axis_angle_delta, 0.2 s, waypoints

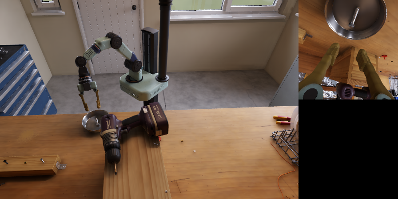R 433 94 1034, 25 51 -82, -90 44 0, 40. Camera 719 747 1646, -55 -51 -66, -68 74 -1

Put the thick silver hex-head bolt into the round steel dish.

done
